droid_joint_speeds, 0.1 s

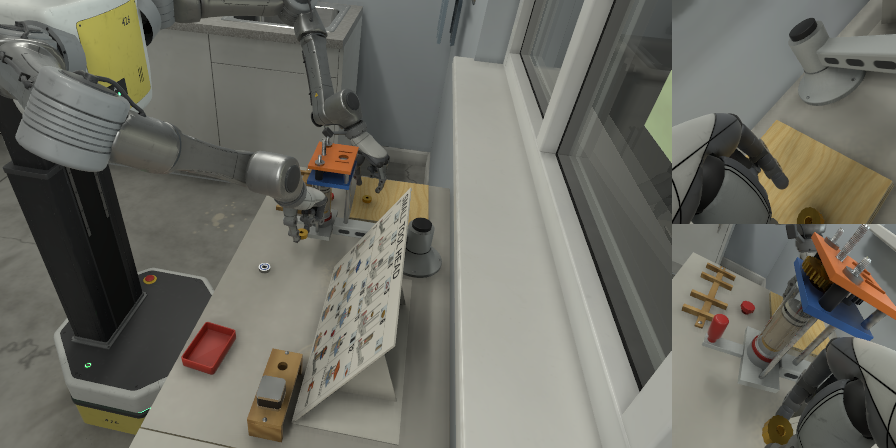R joints 86 64 -110 118 75 -19 10, 583 -152 153, -1 -1 -100, 39 92 -1, 11, tips 15 31 134, 17 69 136, 7 48 68, -11 47 60. L joints 78 54 -115 98 24 -28 91, 691 202 71, 0 0 -100, -94 34 0, 28, tips 14 -20 134, 17 -81 135, 7 -47 80, -11 -44 71. Torso joints 729. Base. Camera 779 -954 816, -12 78 -61, 98 19 5

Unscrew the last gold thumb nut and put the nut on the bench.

[-0.91, -0.04, 0.65, -0.04, -1.35, -0.48, 1.35, 1.00, 0.000, 0.000, 0.000, 0.000, 0.000, 0.000, 0.000, 0.000, 0.000, 0.000, 0.000, 0.000, -0.06, -0.02, 0.02, -0.05, -0.05, 0.01, 0.01, 0.73, 0.000, 0.000, 0.000, 0.000, 0.000, 0.000, 0.000, 0.000, 0.000, 0.000, 0.000, 0.000, 0.024, 0.000, 0.000, 0.00]
